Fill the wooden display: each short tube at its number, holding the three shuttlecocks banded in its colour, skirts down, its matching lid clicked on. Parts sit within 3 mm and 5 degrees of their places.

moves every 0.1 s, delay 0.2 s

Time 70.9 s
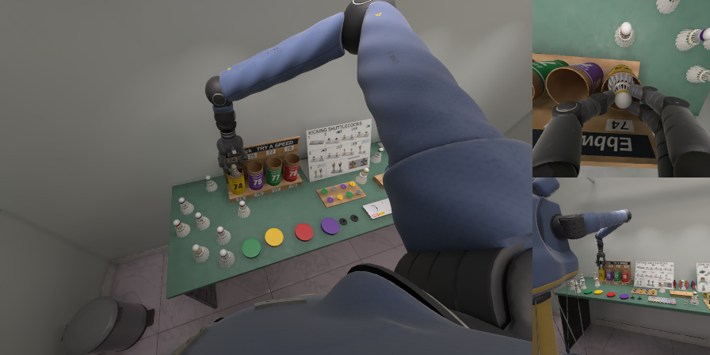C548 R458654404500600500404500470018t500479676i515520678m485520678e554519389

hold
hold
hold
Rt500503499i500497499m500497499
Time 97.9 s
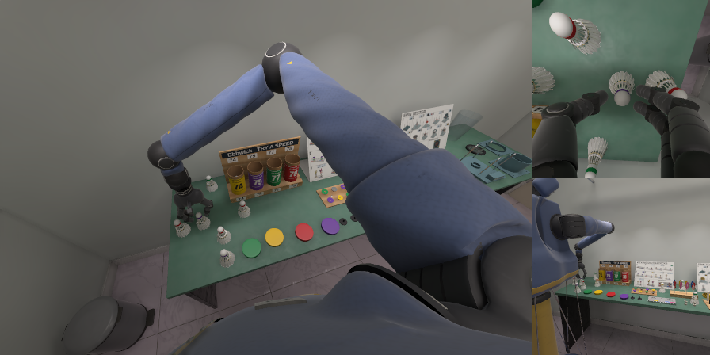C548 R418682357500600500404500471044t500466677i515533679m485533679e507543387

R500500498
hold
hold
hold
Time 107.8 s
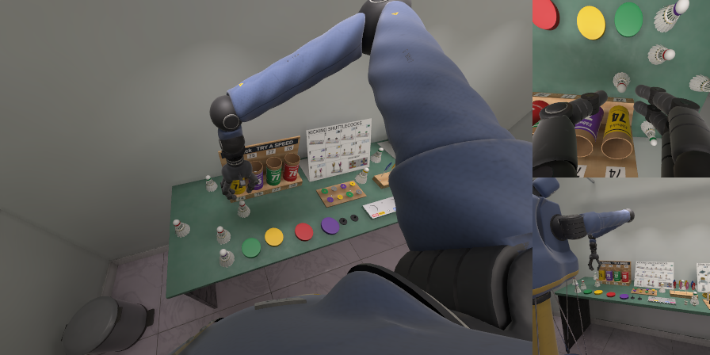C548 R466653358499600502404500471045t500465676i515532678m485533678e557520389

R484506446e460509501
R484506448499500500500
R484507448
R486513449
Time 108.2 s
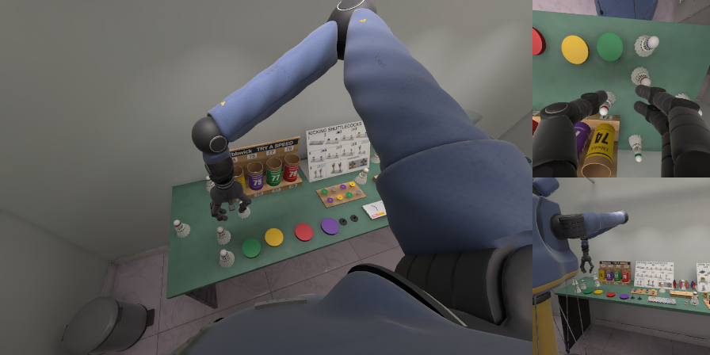C548 R460655339499600501404500471045t500465676i515532678m485533678e539523390

R487520453e454521497
R490528465
R492533477
R496534488
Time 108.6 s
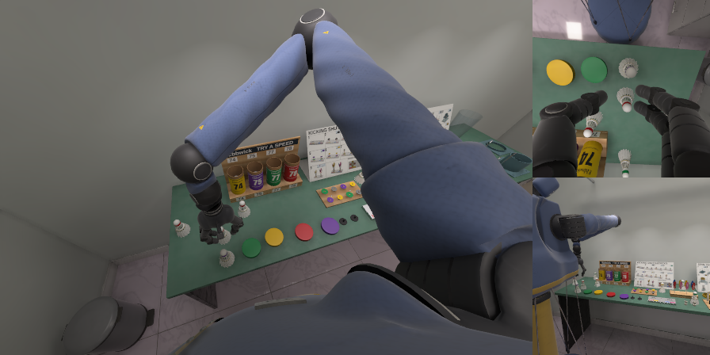C548 R454662319500600501404500471045t500465676i515532678m485533678e519531389

R498528495
R499522498500500500500
R500517498e500514501
R499513498
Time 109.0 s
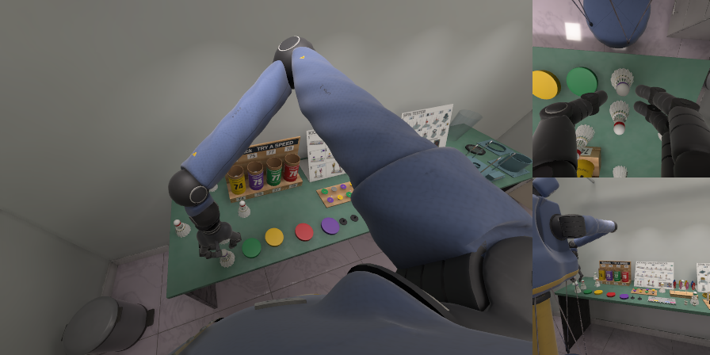C548 R453677315500600500404500471045t500465676i515532678m485533678e514544389

R499511498
R500508499
R500506500
hold
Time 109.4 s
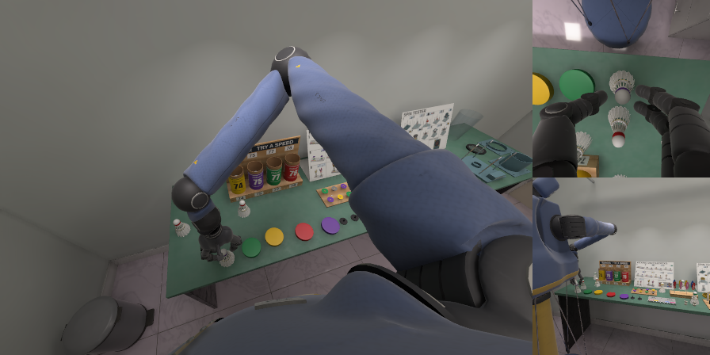C548 R453681315500600500404500471045t500465676i515532678m485533678e514547389

hold
hold
Rt500505500i500496500m500495500
hold
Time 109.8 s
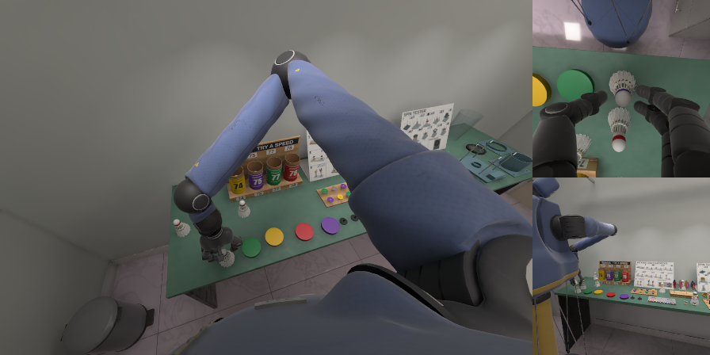C548 R453682315500600500404500471045t500465676i515532678m485533678e514547389

Ri500496500
Rt500504500i500496500m500495500
Rt500504500i500496500m500495500
Rt500504500i500496500
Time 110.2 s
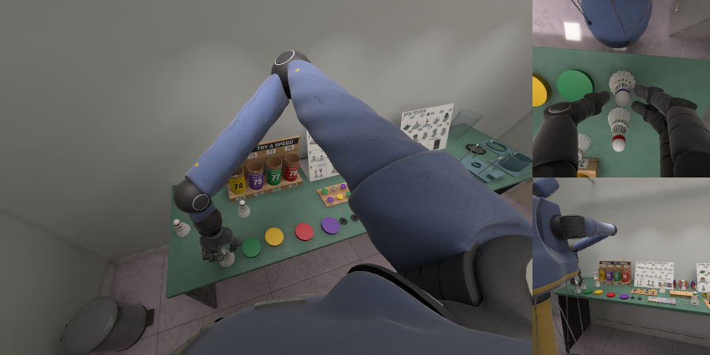C548 R453682315500600500404500471033t500471676i515527678m485527678e514547389

Rt500504500i500496500m500495500
Rt500504500i500496500m500495500
Rt500504500i500496500
Rt500504500i500496500m500495500
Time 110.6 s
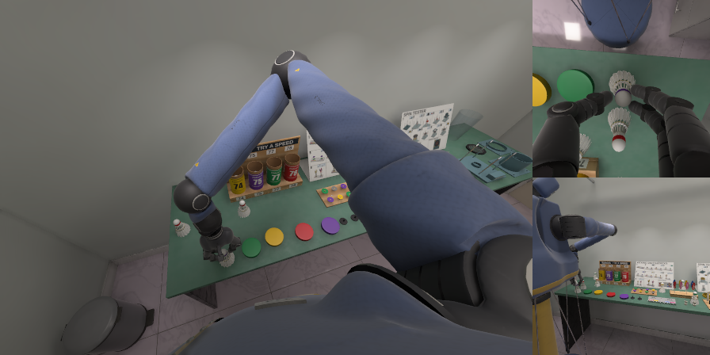C548 R453682315500600500404500471025t500476676i515523678m485522678e514547389

Rt500504500i500496500m500495500
Rt500499500i500501500m500495500
Rt500502499i500499499m500499499
hold
Rt500504499i500498500
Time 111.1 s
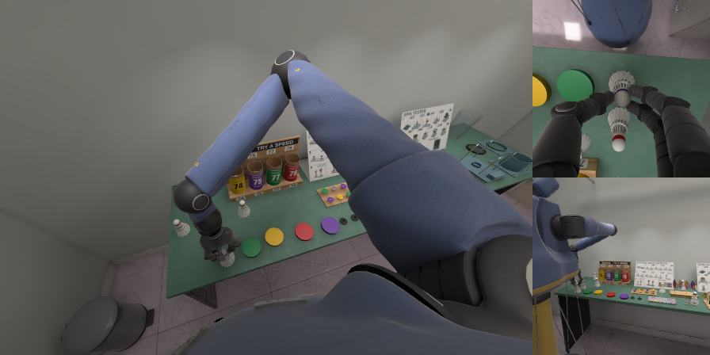C548 R453682315500600500404500471020t500477677i515521678m485518678e514547389

hold
Rm500498500
R499494499
R499485498
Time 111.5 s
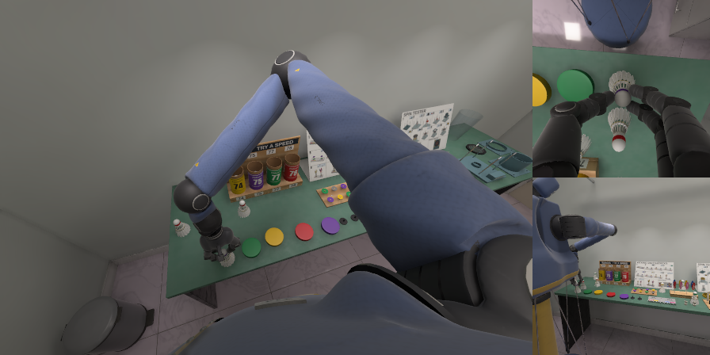C548 R453682315500600500404500471019t500478676i515521678m485520678e514547389

R499476498
R499469499e506473500
R499461499e508466499
R498451499e511458497
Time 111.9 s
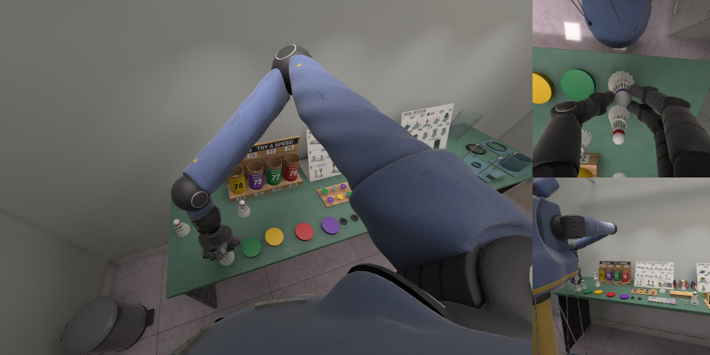C548 R453674315500600500404500471019t500478676i515521678m485519678e515541389

R499445498e514454496
R500442498e517452494
R501442503e523453494
R503446510e532457494
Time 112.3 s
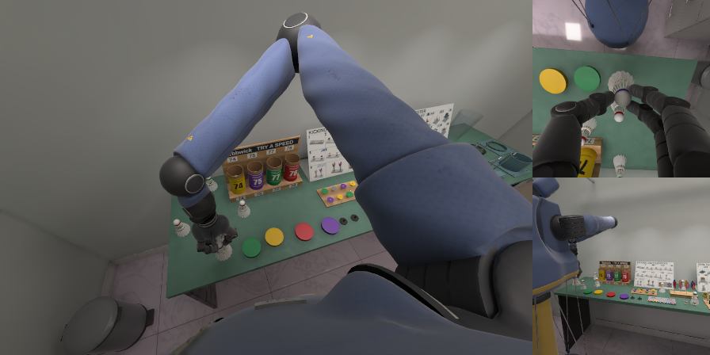C548 R453655315499600501404500471019t500478676i515521678m485519678e519521386

R506451521e543463496
R510462533e552474499
R513473545e556485501
R514484552e555494502
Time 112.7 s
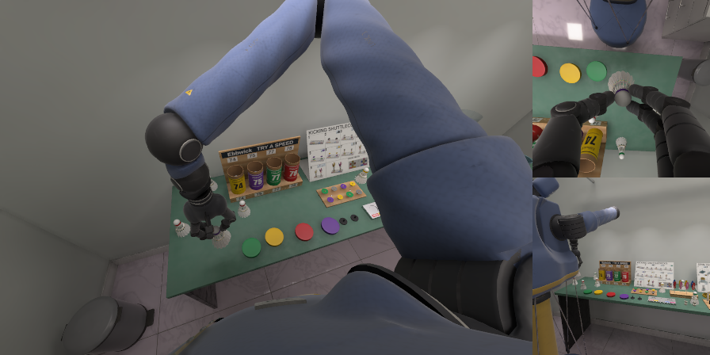C548 R455632324499600501404500471019t500478676i515521678m485519678e535505385

R514492553e550501501
R514495553e545503500
R515497553e542504500
R515498552i500497499e538505499
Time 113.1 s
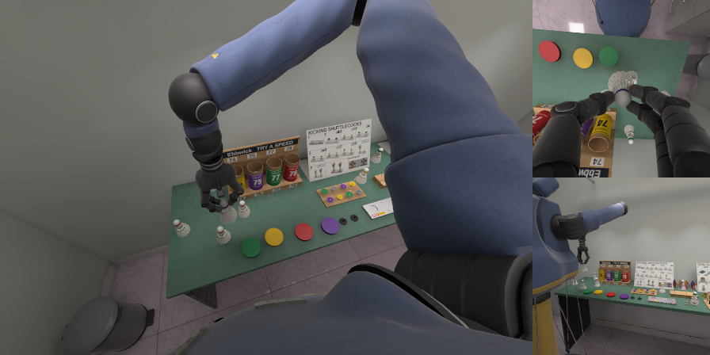C548 R461628343500600500404500471019t500478676i515521678m485519678e555504384

R515499553e534505498
R515498553e530504498
R515497554e527504498
R516498553e524505497
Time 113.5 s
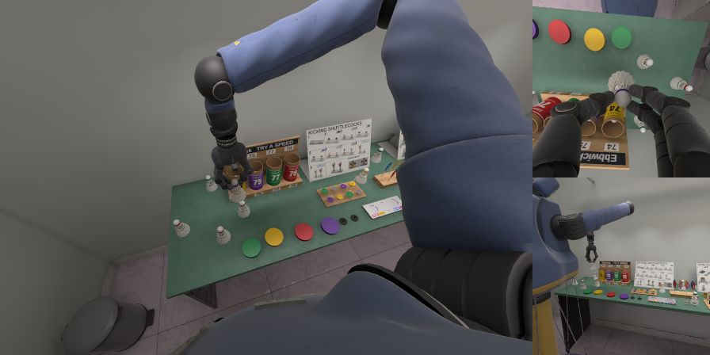C548 R468628366500600499404500471019t500478676i515521678m485519678e570506383

R517499554e521505497
R517499554e518505498
R515498549e513504499
R513499542e509504499
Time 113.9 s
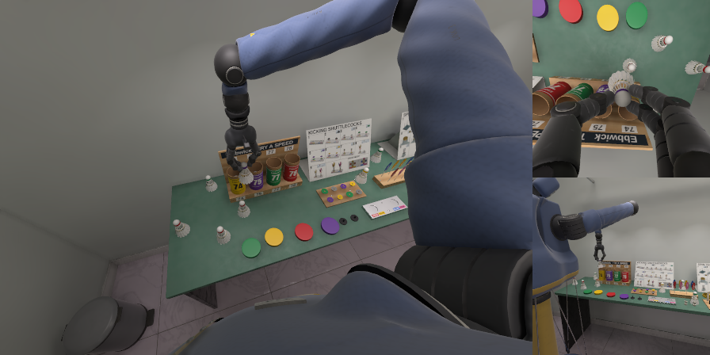C548 R475627389500600499404500471019t500478676i515521678m485519678e578507382

R509500534
R506503526
R504507519
R502511510
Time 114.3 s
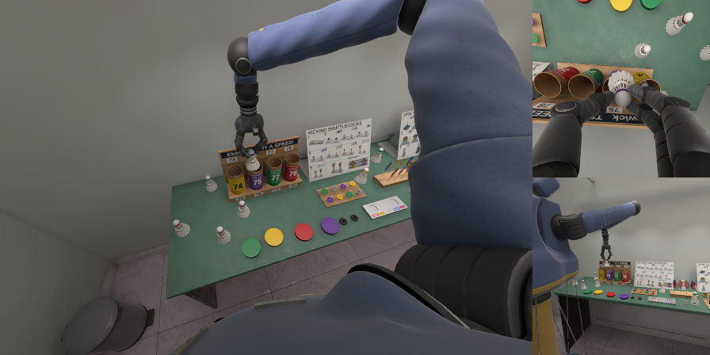C548 R480628406500600499404500471019t500478676i515521678m485519678e581508381

R500511505
R499509501
R499506499
hold
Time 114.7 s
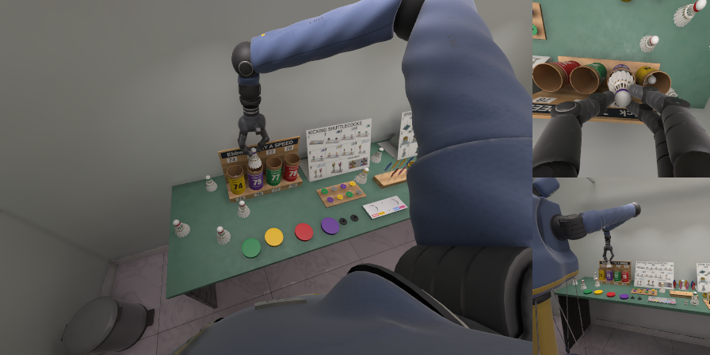C548 R482633411500600500404500471019t500478676i515521678m485519678e580512382

hold
hold
hold
hold
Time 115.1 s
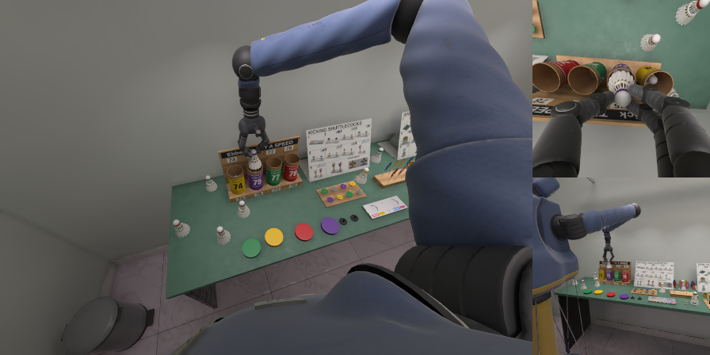C548 R482634411500600500404500471019t500478676i515521678m485519678e580512383

R500502498500500501500
R501504497500500502500
R502507497500500502500
R501508498e505506501
R500512499500500501500e501507502
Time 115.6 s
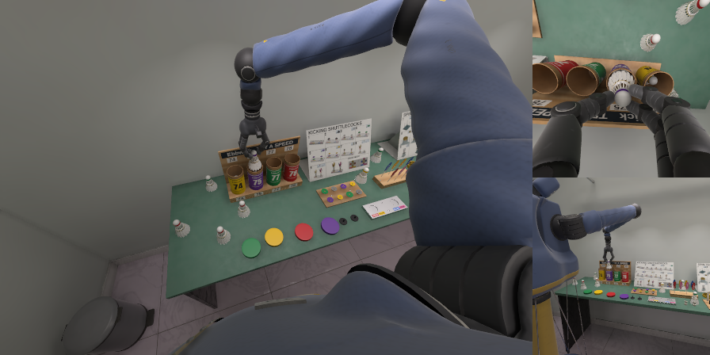C548 R482636410498600500404498471019t500478676i515521678m485519678e583514383

R499514499
R500518498
R499519498
R500519498
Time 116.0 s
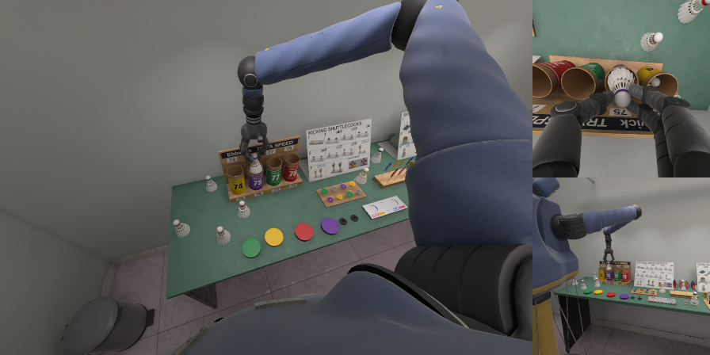C548 R482644410497600500404497471019t500478676i515521678m485519678e582517384

R500517499
R500514499
R499511499
R499509499
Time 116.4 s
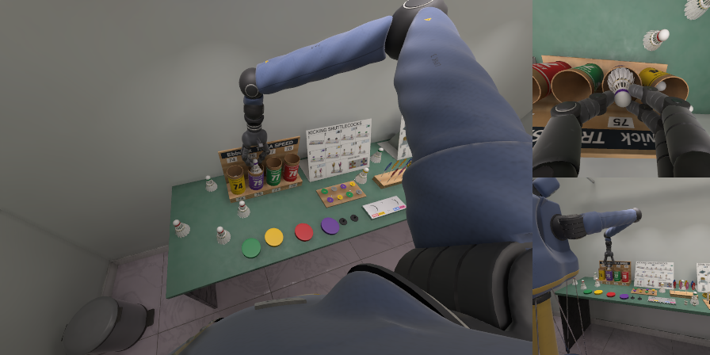C548 R483650410497600500404497471019t500478676i515521678m485519678e582522385

R499507499
R499505498e499503501
R499503498
R500501498
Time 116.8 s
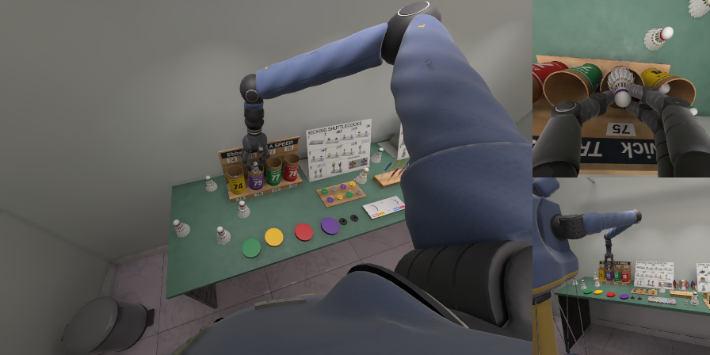C548 R482654410497600500404497471019t500478676i515521678m485519678e581524386

hold
hold
hold
Rt500501500i500499500m500499500
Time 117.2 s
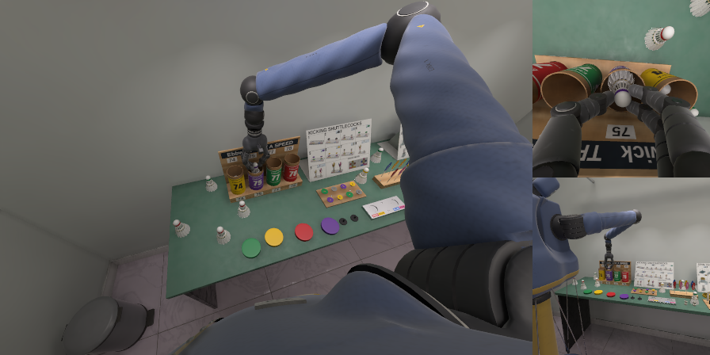C548 R482655410497600500404497471019t500478676i515521678m485519678e581524386

Rt500501500i500499500m500500501
Rt500498500i500502500m500502500
Rt500497500i500503500m500503500
Rt500496500i500504500m500504500
R499499499m500505500
hold
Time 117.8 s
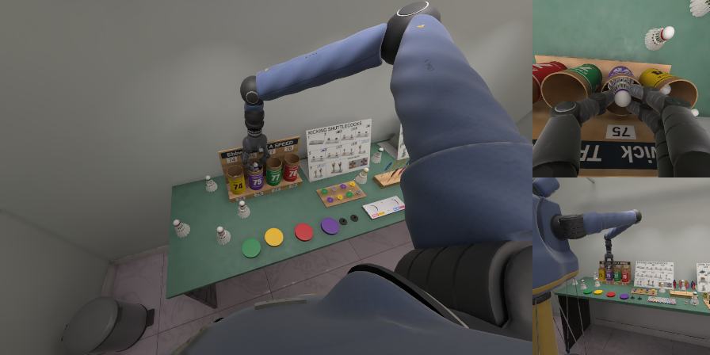C548 R482655410497600500404497471025t500475677i515523678m485522679e581524386

hold
hold
hold
R499490497
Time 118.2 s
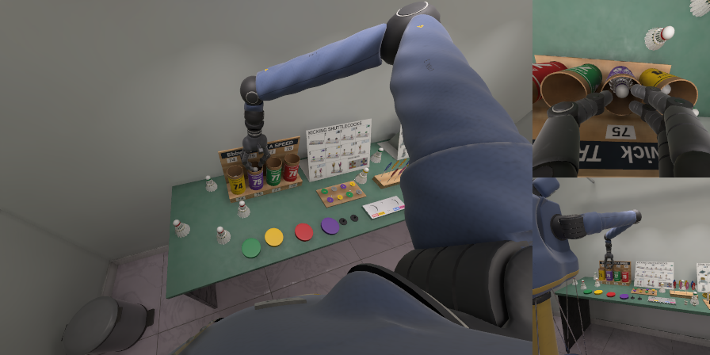C548 R482655410497600500404497471029t500474677i515525678m485525679e581524386

R499482494t500496500i500503500m500503500
R495481485t500492500i500508500m500508500
R490488474
R483499464500500499500e487499503
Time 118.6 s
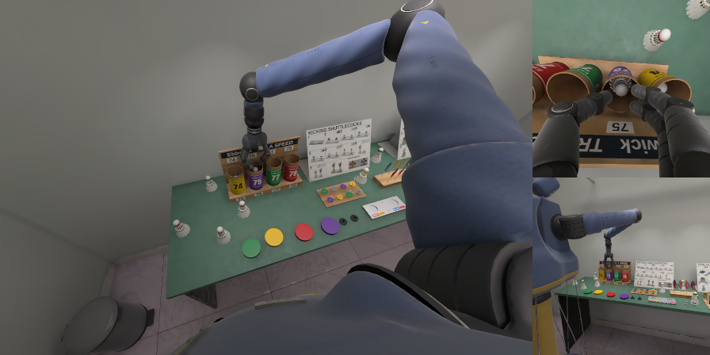C548 R481649406497600500404497471038t500469677i515529678m485530679e582522385

R479509456e479504505
R478515452500500499500e476509507
R479516452500500499500e475512507
R482520455e474515507
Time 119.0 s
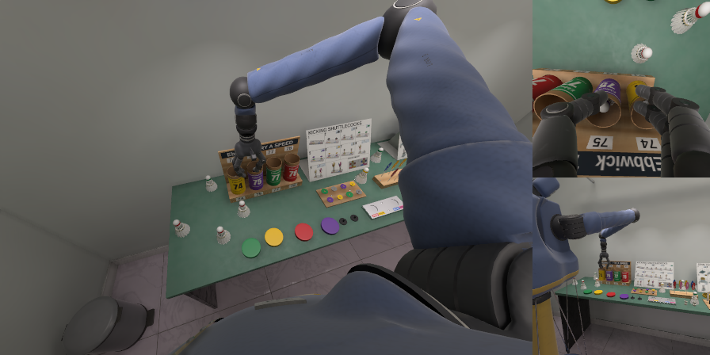C548 R473653389498600501404499471044t500466677i515533678m485533679e574523387

R484527459499500499500
R488532470
R492535481
R495534489500500500500
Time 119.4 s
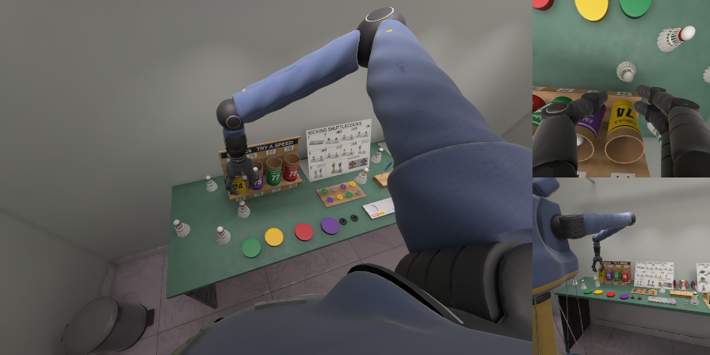C548 R468664376500600500404500471045t500466677i515533678m485533679e563530390

R498528494e492520503
R499522497
R499517499
R500513499
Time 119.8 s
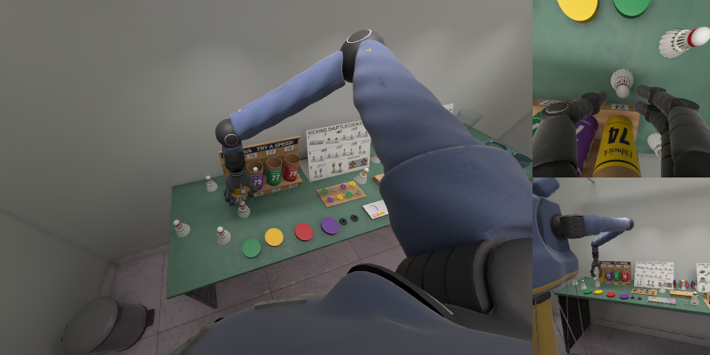C548 R466676373500600500404500471045t500466677i515533678m485533679e559538392

R500510499
R500508499
R499507498
R499503499
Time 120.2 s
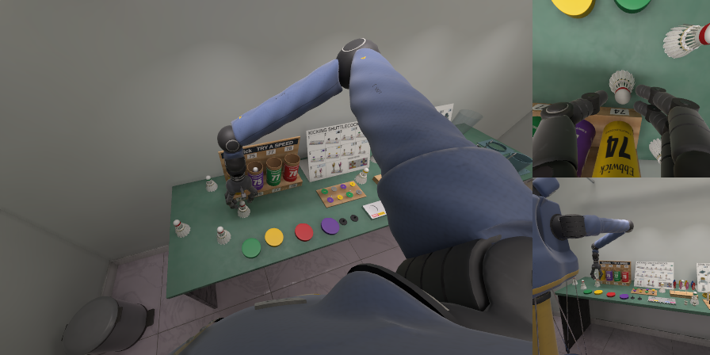C548 R467682373500600500404500471045t500466677i515533678m485533679e559543392

R499500499
hold
hold
R500499498t500505500i500494500m500494500
R501499498
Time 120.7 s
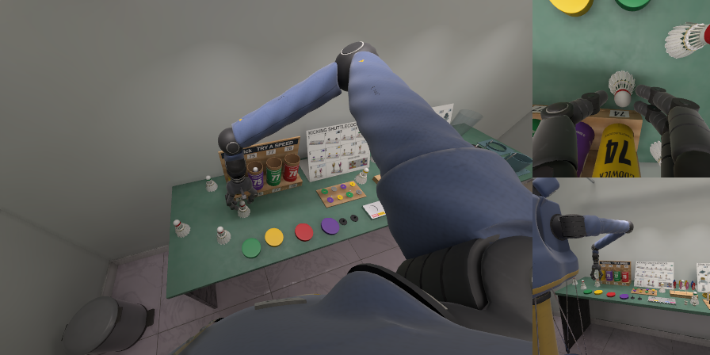C548 R466683373500600500404500471045t500466677i515533678m485533679e558544392

Rt500505500m500494500
Rt500505500i500494500m500494500
Rt500505500i500494500m500494500
Rt500505500i500494500m500494500
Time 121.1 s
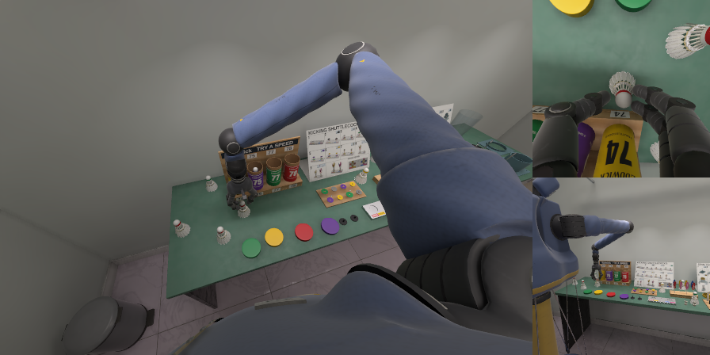C548 R467683373500600500404500471031t500473677i515526678m485526679e559544392

Rt500505500i500494500m500494500
Rt500505500i500494500m500494500
Rt500505500i500494500m500494500
Rt500501499i500498499m500498499
